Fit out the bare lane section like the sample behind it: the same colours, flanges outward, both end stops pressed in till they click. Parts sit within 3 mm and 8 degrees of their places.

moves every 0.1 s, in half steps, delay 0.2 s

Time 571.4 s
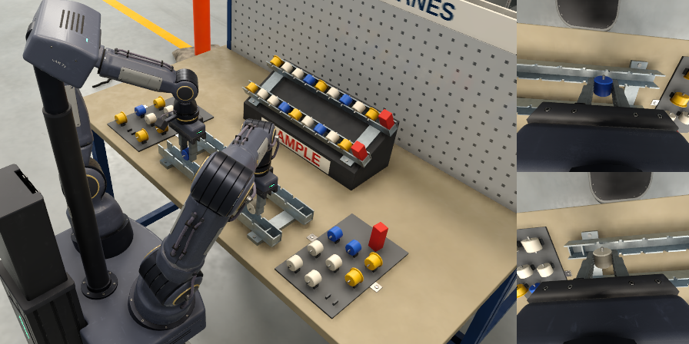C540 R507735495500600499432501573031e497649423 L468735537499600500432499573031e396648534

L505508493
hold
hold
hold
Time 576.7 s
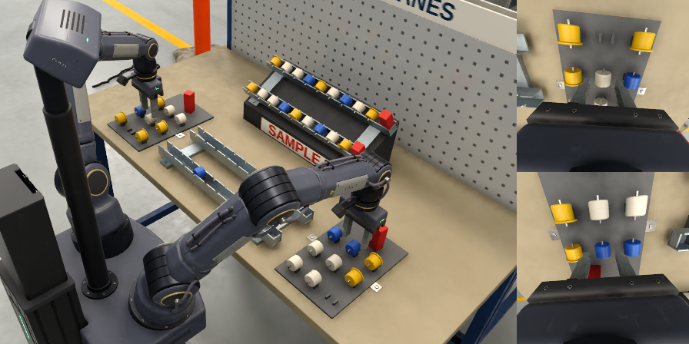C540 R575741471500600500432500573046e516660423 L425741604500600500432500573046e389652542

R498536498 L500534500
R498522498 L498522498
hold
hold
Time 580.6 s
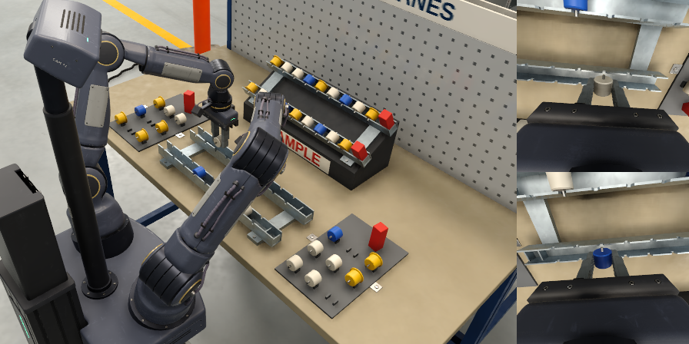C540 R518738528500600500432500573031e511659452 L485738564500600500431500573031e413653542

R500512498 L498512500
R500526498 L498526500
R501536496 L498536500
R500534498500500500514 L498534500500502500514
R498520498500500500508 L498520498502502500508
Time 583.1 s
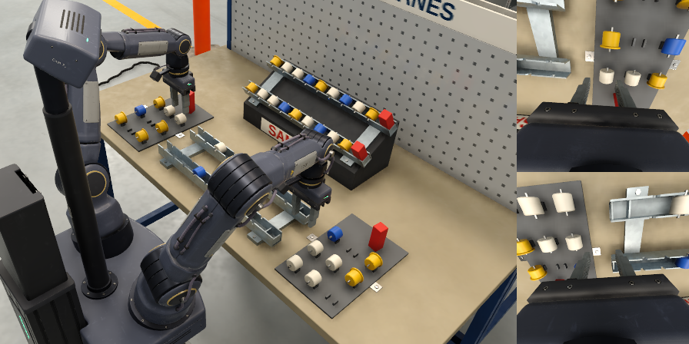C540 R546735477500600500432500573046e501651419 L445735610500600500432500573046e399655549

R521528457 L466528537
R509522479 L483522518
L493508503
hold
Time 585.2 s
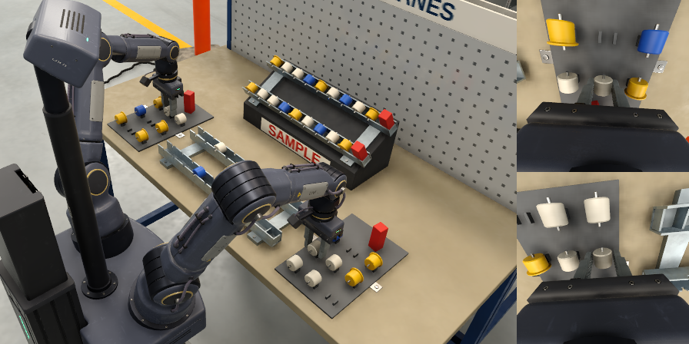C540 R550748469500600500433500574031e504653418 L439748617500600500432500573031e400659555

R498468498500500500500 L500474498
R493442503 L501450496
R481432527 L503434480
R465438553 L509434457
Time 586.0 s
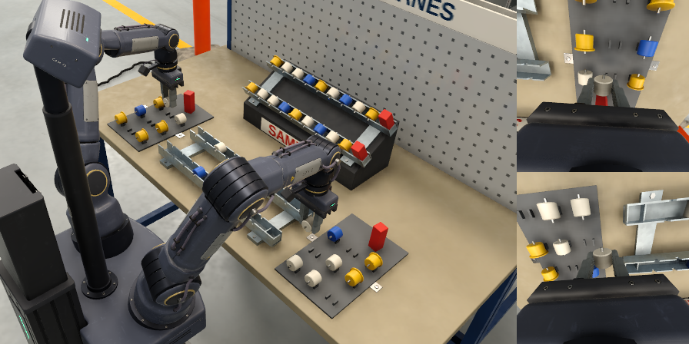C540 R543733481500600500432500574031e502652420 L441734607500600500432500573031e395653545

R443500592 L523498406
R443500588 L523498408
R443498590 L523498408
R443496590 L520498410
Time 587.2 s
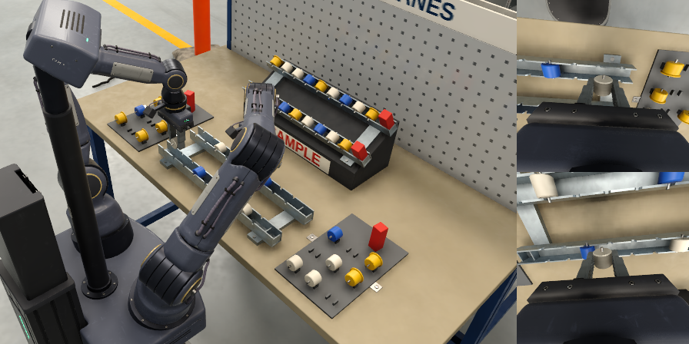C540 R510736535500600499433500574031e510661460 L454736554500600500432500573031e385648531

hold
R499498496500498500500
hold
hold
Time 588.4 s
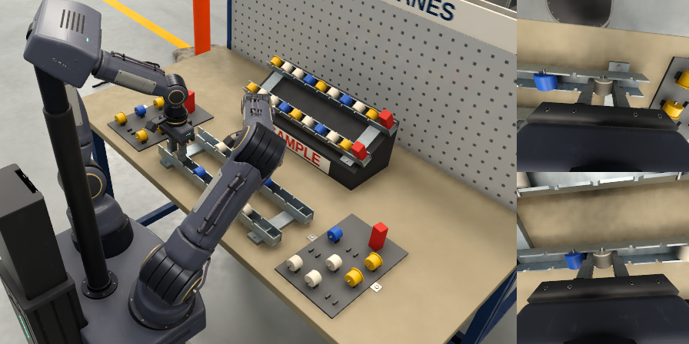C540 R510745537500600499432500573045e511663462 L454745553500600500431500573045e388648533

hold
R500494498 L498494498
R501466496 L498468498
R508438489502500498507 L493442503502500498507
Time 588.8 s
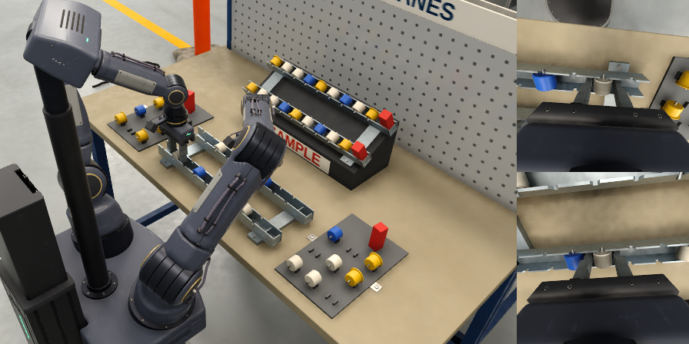C540 R510745537500600499432500573039e511663462 L454745553500600500431500573039e388648533

R534444463 L465444527
R561470435500500500500 L437468551500500500500
R580490418e519490430 L420486568
R582496418e517492432 L418494572
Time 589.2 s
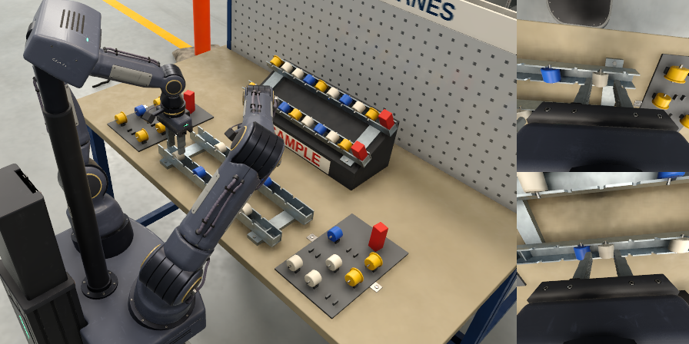C540 R514736532500600501432500573046e510659453 L449735557501600501432500573046e381648528

R582498416e512492435 L415498574
R582498418 L417500574
R585500414 L415500576
R582500416 L417500574
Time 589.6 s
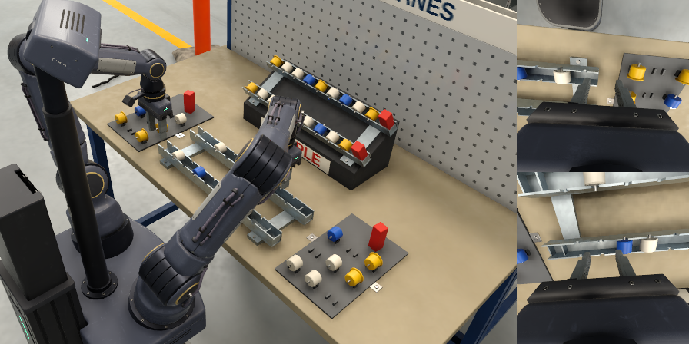C540 R531735515500600500432500573046e513658439 L433734572500600500431501573046e376648525

R580500416 L417498574
R580500418 L418500572
R584502416 L415502576
R577506421 L420508570
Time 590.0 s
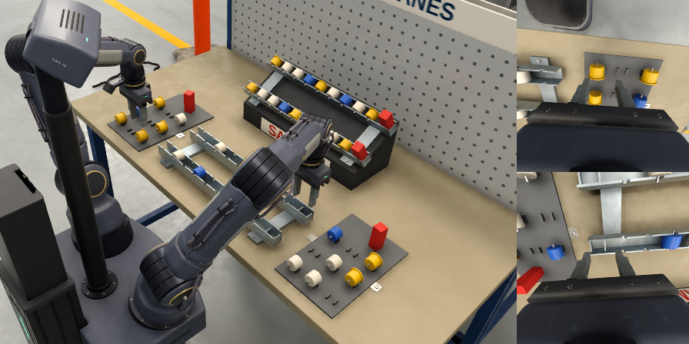C540 R548735498500600500432500573046e512657430 L416734588501600500431501573046e378648526

R560520439 L437520553
R541528458 L458530534
R520522477 L479524517
R506508491
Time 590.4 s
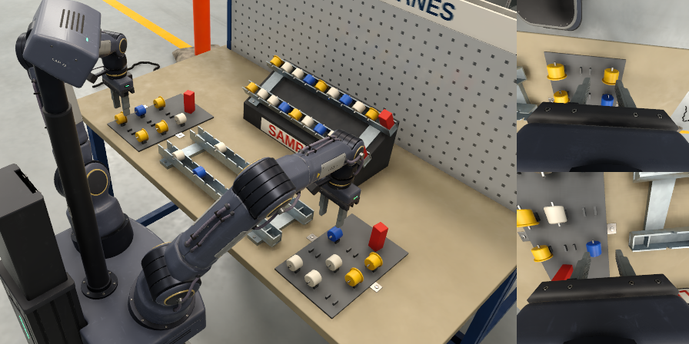C540 R563739483500600500432500573046e514658426 L401738602500600500431501573046e382649533

hold
hold
R498514502 L503514496
R498530502500502500500 L503530496
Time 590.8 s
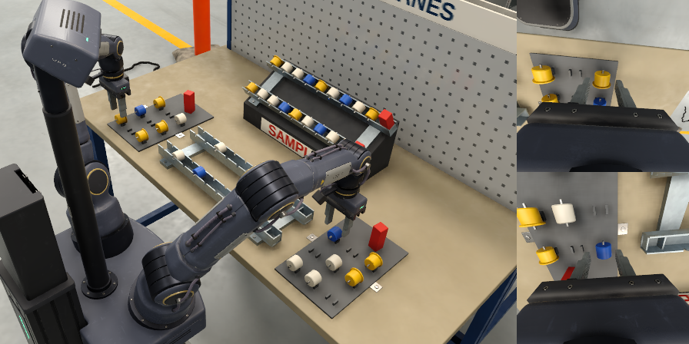C540 R564740482500600500432500573046e515659425 L400740603500600500431500573046e383649534

R498540502 L502540498
R498534500 L500536500
R498520498 L498522498
R498506498 L498508498
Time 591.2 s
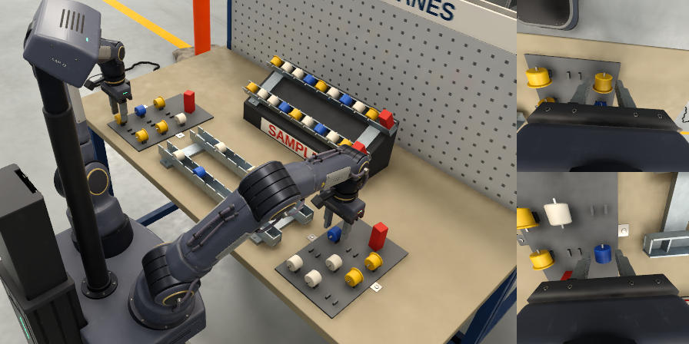C540 R564747482500600500433500574046e517660427 L401747603500600500431500573046e384650536

hold
R498498500500500500460 L500498498500500500460
R498500500500500500460 L500498498500500500460
R498500498500500500460 L500498498500502500460
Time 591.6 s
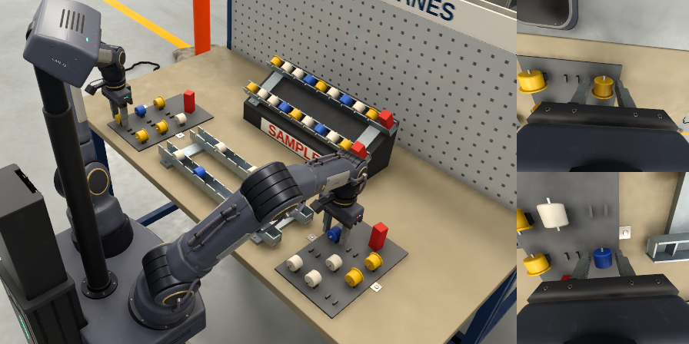C540 R564748482500600500433500574046e517660427 L401748603500600500431500573046e385650537

L498498500500500500460
R500498498500500500465 L498498498500500500500
hold
R500492500 L500494498
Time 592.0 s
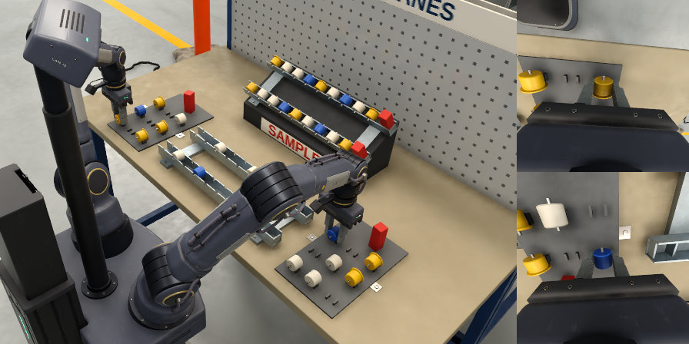C540 R564748482500600500433500574031e517660427 L401748603500600500431500573031e385650537

R498466498 L500468500
R494436501 L505438497
R464428510 L527426486
R431438523 L558432479
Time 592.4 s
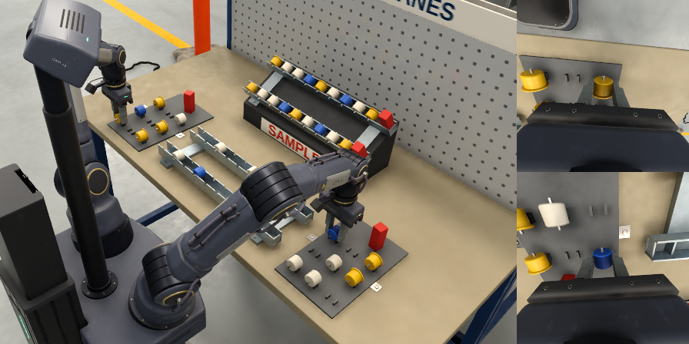C540 R564742482500600500433500574031e515659426 L401742603500600500432500573031e383649534

R410462532e465480488 L583458475
R399482536 L600478471
R393494538 L606494468
R393498538 L605498466
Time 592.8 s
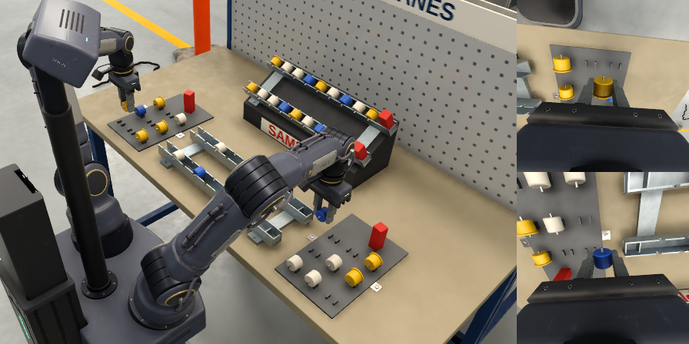C540 R550733488500600500433500574031e507654424 L414732599500600500432500573031e382649532

R391498537 L605500466
R393500536 L605498466
R393500536 L604498468
R391500535 L605500466
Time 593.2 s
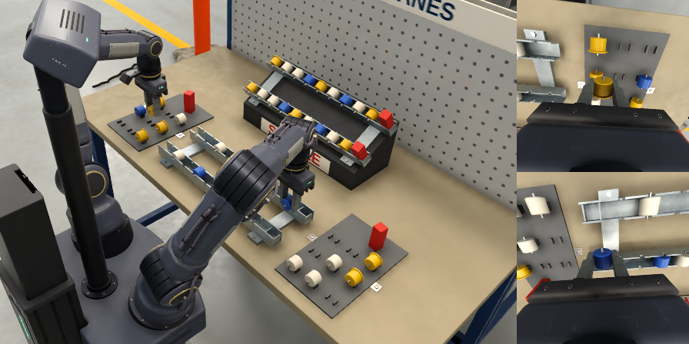C540 R525733497500600500433501574031e503652425 L438732591499600500432500573031e388649536

R391502535 L606502468
R398506532502498500500 L600506469
R419518526 L579518476
R445526517 L552526482
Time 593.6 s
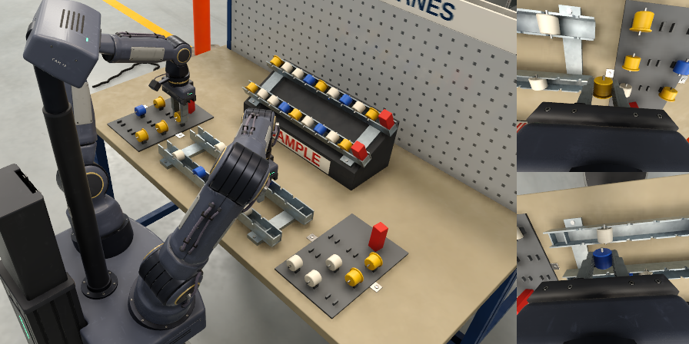C540 R506734504500600500433501574031e501651430 L457732585499600500432500573031e399651541

R472520508500500502500 L524520492
hold
L498500498
hold
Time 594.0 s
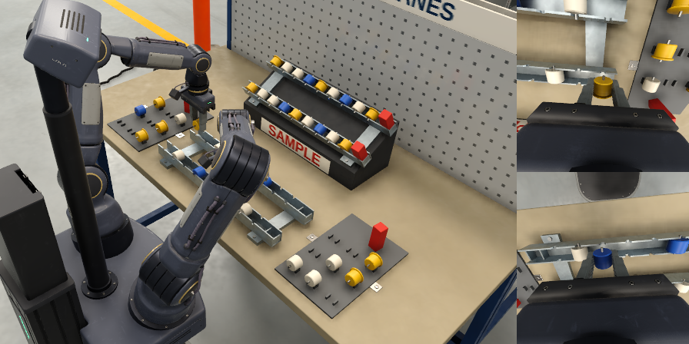C540 R496738507500600500432500573031e502651434 L467737582500600500432500573031e405652543

hold
hold
R498512500 L500514498
R498526500 L500528498
R500536500 L500540500
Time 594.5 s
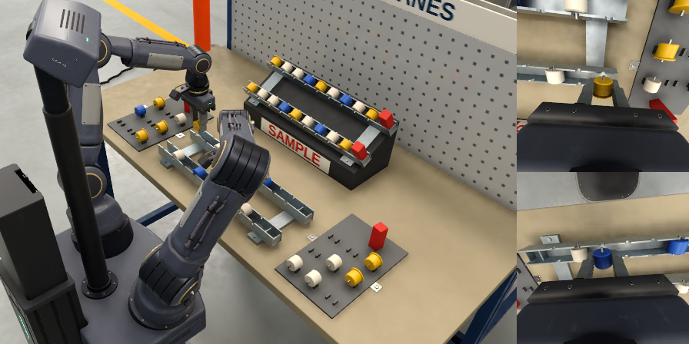C540 R496738507500600500432500573031e502651434 L467738582500600500432500573031e405652543

R500534498500500500514 L500536502500500500514
R498522498500500500508 L500524500500500500508
hold
R498498498 L498498498
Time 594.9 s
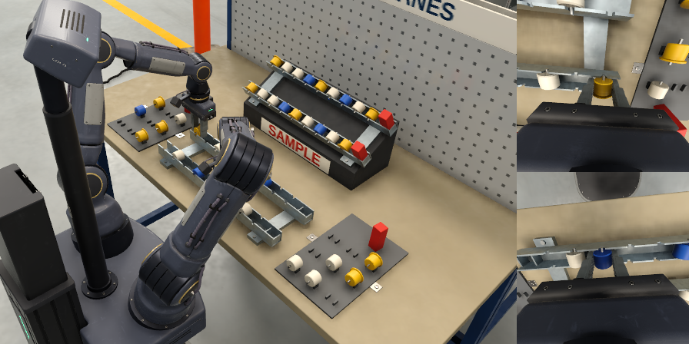C540 R496745507500600499432500573031e504652437 L467745583500600500432500573031e407653545

Re507504497
hold
R500494498 L500492498
R500466498 L500466498
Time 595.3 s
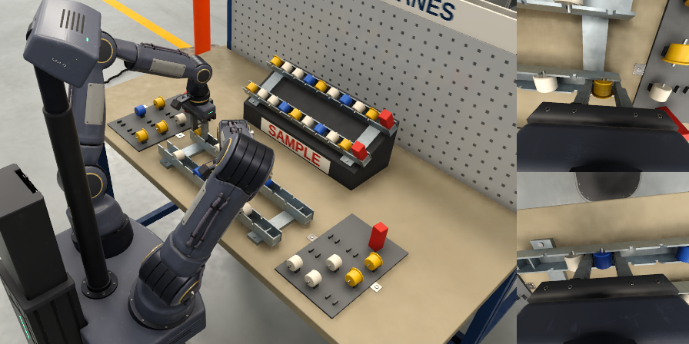C540 R496745507500600500432500573039e505653437 L467745582500600500432500573039e407653545

R506438491500500498507 L493442503500500498507
R530444462 L469446529
R558468430500500500500 L444466562
R571490412 L431488578500500502500
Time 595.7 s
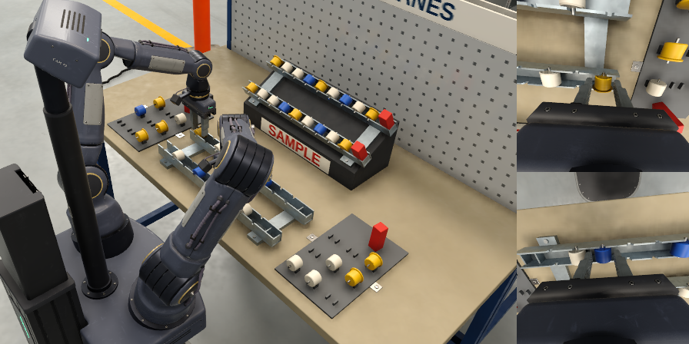C540 R499736504501600500432500573039e501651431 L465736585501600500432501573039e403652543

R571496410 L428496580
R571500408 L424500581
R571500408 L424500581
R574498406 L426500581
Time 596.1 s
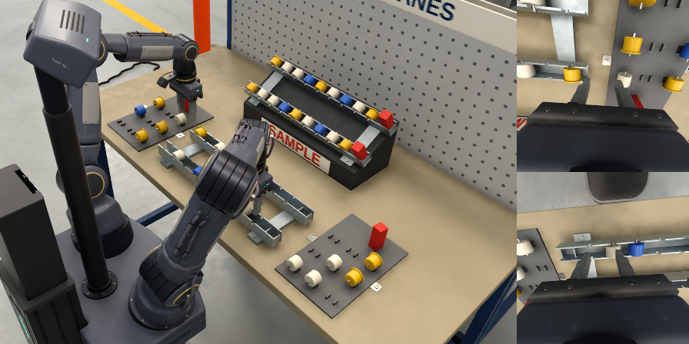C540 R511735488500600500432500573046e493649416 L453735599500600500432500573046e400654546

R571498410 L428500580
R573500410 L428502582
R571506412 L429506578
R556520428 L444520560
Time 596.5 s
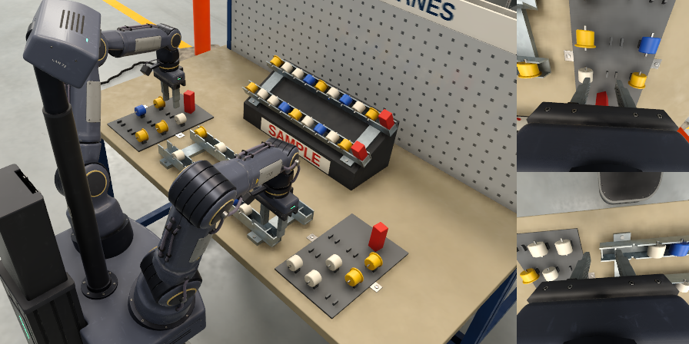C540 R526735470499600500432499573046e484648409 L438735617500600499432500573046e400657552

R536530453 L466530537
R518524475 L483522518
L493508505
hold
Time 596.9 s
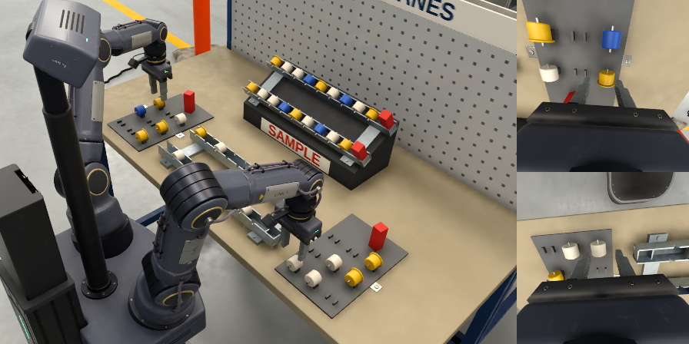C540 R537740457500600500432500573046e484648409 L428740628500600499432500573046e400661558

hold
hold
hold
R500514500
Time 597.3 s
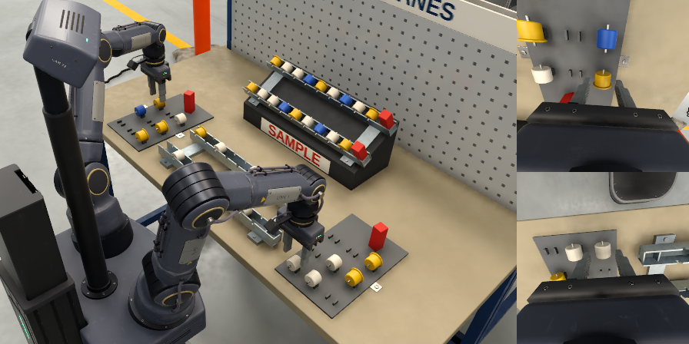C540 R537740457500600500432500573046e484648409 L428740628500600500432500573046e400661558

R500530498500502500500
R498540498
R500536498
R500522498
hold
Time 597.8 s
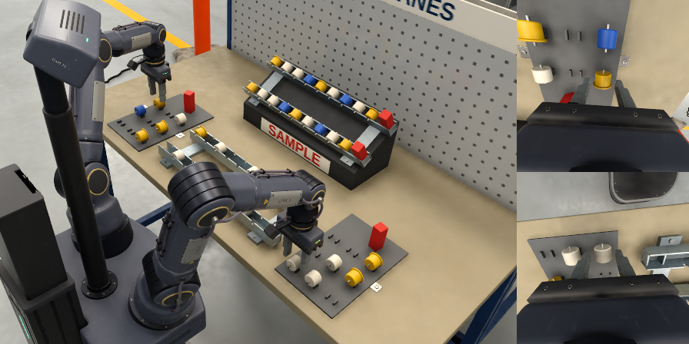C540 R537746457500600500433500574046e488648411 L428740628500600500432500573046e400661558

hold
R498498500500500500460
R498500500500500500460
R498500498500500500460
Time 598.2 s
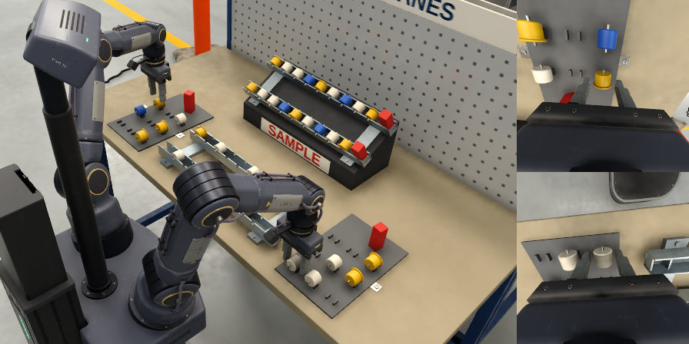C540 R537748457500600500433500574046e488649411 L428740628500600500432500573046e400661558

hold
hold
R498498500502500500465
R498492500
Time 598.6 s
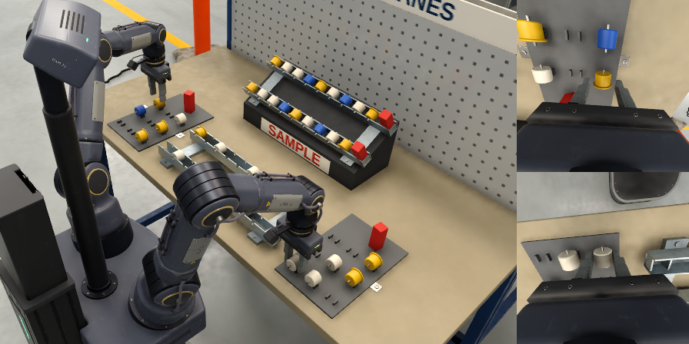C540 R537748457500600500433500574031e488649411 L428740628500600500432500573046e400661558

R498464498
R493434503
R473428530
R448440559
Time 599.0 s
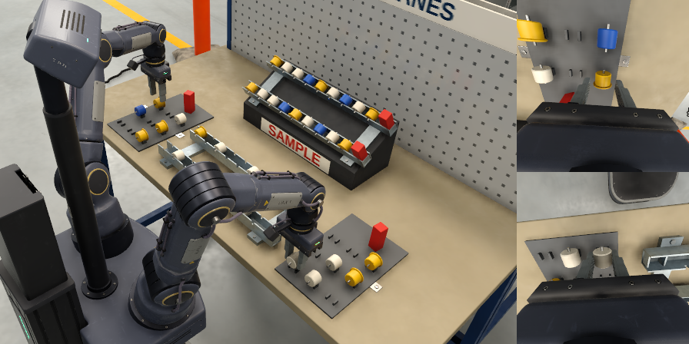C540 R536741457500600500433500574031e484648409 L428740628500600500432500573046e400661558

R431466578
R421484587
R421496589
R421498591
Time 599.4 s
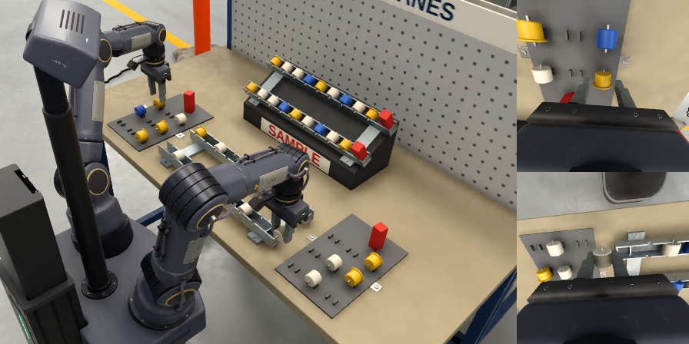C540 R524733471500600500433500574031e484648409 L428740628500600500432500573046e400661558

R421498589
R419498590
R421500589500498500500
R420502593
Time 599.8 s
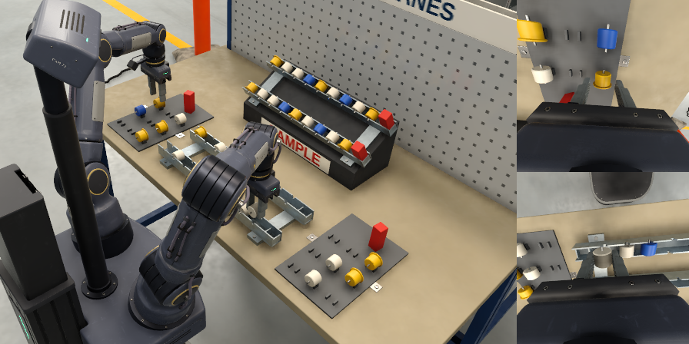C540 R506732493500600500433500574031e494649418 L428740628500600500432500573046e400661558

R419502590e543514588
R421500587e532516590
R421500587e519516596
R419500588e506518602
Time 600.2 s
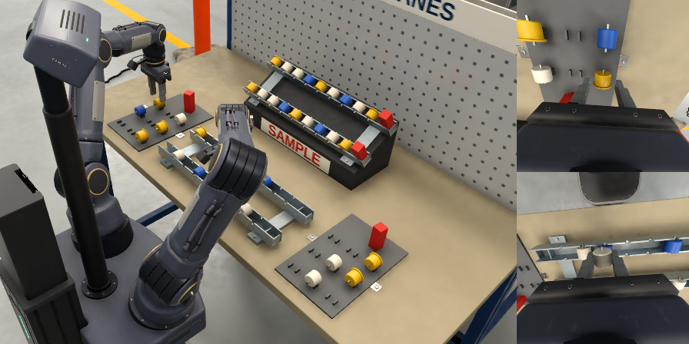C540 R492733510500600499432501573031e502651436 L428740628500600500432500573046e400661558

R419498588
R421498587
R423500587
R424508585
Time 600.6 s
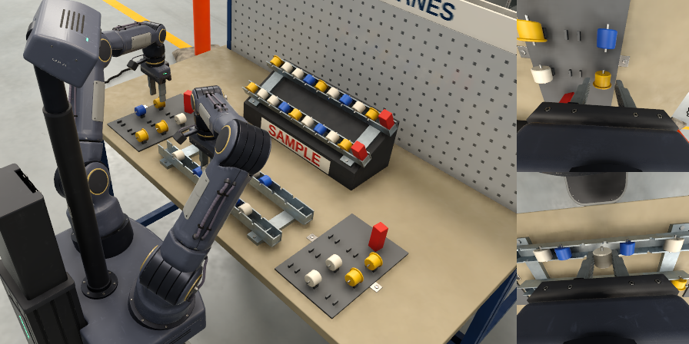C540 R474733531500600499432501573031e501655457 L428740628500600500432500573046e400661558

R441520567
R460530544
R480522521
hold
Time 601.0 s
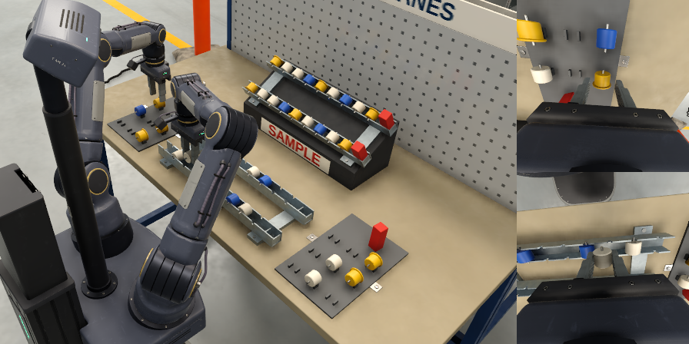C540 R463737544500600499432501573031e495661474 L428740628500600500432500573046e400661558

hold
hold
hold
hold
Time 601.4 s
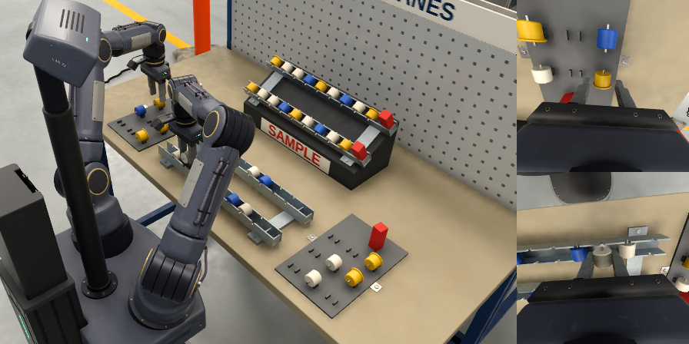C540 R462738544500600500432500573031e495661475 L428740628500600500432500573046e400661558

R501498496
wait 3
R500512498
R500524498
R500534498e510512512
R500534498502500500515
R501522496502500500508
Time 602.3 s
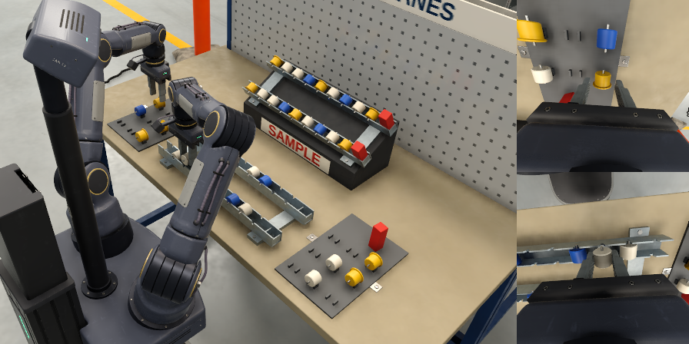C540 R462742544500600500432500573031e495662476 L428740628500600500432500573046e400661558

hold
R501498496500500500500
R500494498
R500466498
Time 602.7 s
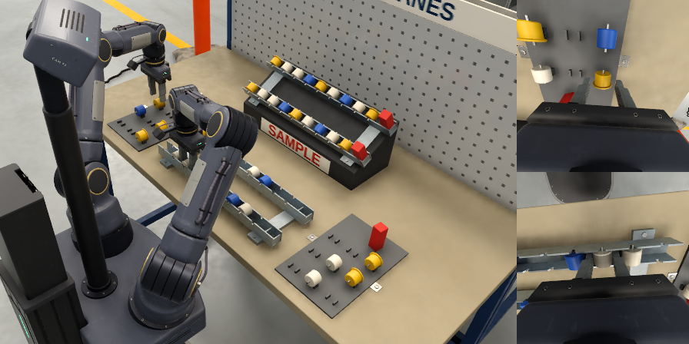C540 R463745544500600500432500573039e496663477 L428740628500600500432500573046e400661558

R503440492500500500507
R528444464
R555470432
R572486414
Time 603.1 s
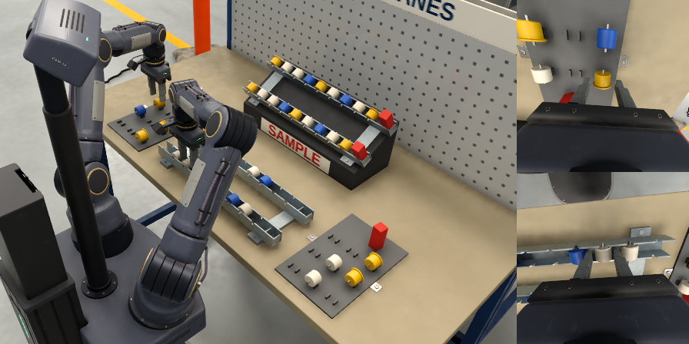C540 R463737543500600500432500573039e497660472 L428740628500600500432500573046e400661558

R575492413
R574496415e527482407
R572498416e521484408
R574498415e509484406
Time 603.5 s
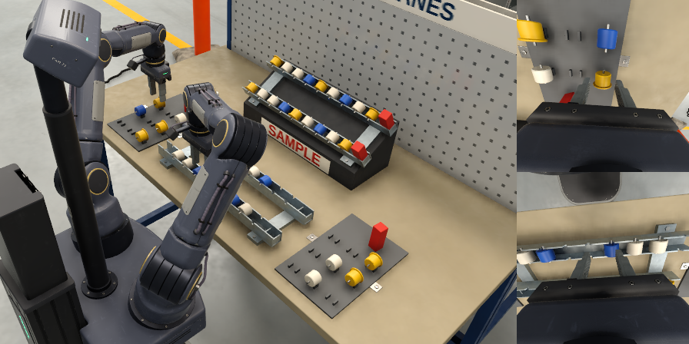C540 R478734526500600500432500573046e503654452 L428740628500600500432500573046e400661558

R572500414e496484410
R575502413e488488409
R572502414
R572500414
